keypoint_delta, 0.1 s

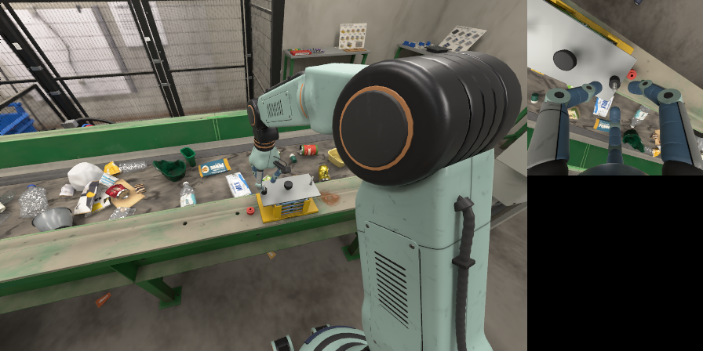R 2 479 447, -1 100 0, -98 -1 -22, 44, tips 0 -30 146, 26 15 146, -26 15 146. Base. Camera 639, 0 71 70, 100 0 0

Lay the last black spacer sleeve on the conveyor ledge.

R500514501496500499504500501t500500500i500500500m500500500 B500500500
